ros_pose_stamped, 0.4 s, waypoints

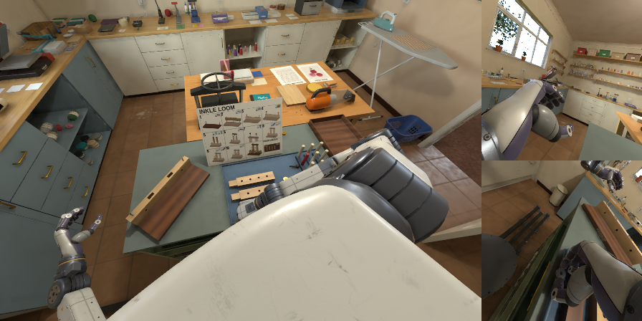R 242 -179 869, 0 0 -100, 43 90 0, 11, tips 17 26 106, 18 60 107, 6 43 74, -10 40 66, -22 39 60. L 581 290 1006, 68 -67 -31, -70 -46 -55, 46, tips 15 -16 124, 20 -77 125, 4 -77 125, -13 -78 121, -28 -80 109. Base. Camera 107 -43 1610, 45 -34 -83, -61 -79 0
right_pose: {position: {x: 0.2415, y: -0.1785, z: 0.8692}, orientation: {x: -0.219, y: -0.976, z: 0.000, w: 0.001}}
right_gripper: {position: 0.0111}
right_thumb: {thumb_x: 0.0173, thumb_y: 0.0257, thumb_z: 0.1060}
right_index: {index_x: 0.0181, index_y: 0.0602, index_z: 0.1072}
right_middle: {middle_x: 0.0062, middle_y: 0.0434, middle_z: 0.0739}
right_ring: {ring_x: -0.0096, ring_y: 0.0402, ring_z: 0.0659}
right_little: {little_x: -0.0215, little_y: 0.0390, little_z: 0.0598}
left_pose: {position: {x: 0.5807, y: 0.2903, z: 1.0064}, orientation: {x: 0.621, y: -0.519, z: 0.586, w: 0.049}}
left_gripper: {position: 0.0461}
left_thumb: {thumb_x: 0.0150, thumb_y: -0.0162, thumb_z: 0.1243}
left_index: {index_x: 0.0205, index_y: -0.0771, index_z: 0.1255}
left_middle: {middle_x: 0.0038, middle_y: -0.0774, middle_z: 0.1250}
left_ring: {ring_x: -0.0127, ring_y: -0.0777, ring_z: 0.1212}
left_little: {little_x: -0.0275, little_y: -0.0802, little_z: 0.1088}
base: {forward: 0.0000, left: 0.0000, turn_left: 0.000}

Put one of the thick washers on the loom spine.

right_pose: {position: {x: 0.2422, y: -0.1793, z: 0.8760}, orientation: {x: -0.221, y: -0.975, z: 0.001, w: -0.002}}
right_gripper: {position: 0.0084}
right_thumb: {thumb_x: 0.0173, thumb_y: 0.0271, thumb_z: 0.1062}
right_index: {index_x: 0.0188, index_y: 0.0572, index_z: 0.1070}
right_middle: {middle_x: 0.0061, middle_y: 0.0432, middle_z: 0.0744}
right_ring: {ring_x: -0.0096, ring_y: 0.0403, ring_z: 0.0663}
right_little: {little_x: -0.0209, little_y: 0.0390, little_z: 0.0590}
left_pose: {position: {x: 0.5807, y: 0.2901, z: 1.0065}, orientation: {x: 0.621, y: -0.519, z: 0.585, w: 0.049}}
left_gripper: {position: 0.0463}
left_thumb: {thumb_x: 0.0149, thumb_y: -0.0163, thumb_z: 0.1243}
left_middle: {middle_x: 0.0038, middle_y: -0.0777, middle_z: 0.1252}
left_ring: {ring_x: -0.0128, ring_y: -0.0774, ring_z: 0.1212}
left_little: {little_x: -0.0278, little_y: -0.0799, little_z: 0.1096}
base: {forward: 0.0000, left: 0.0001, turn_left: 0.000}
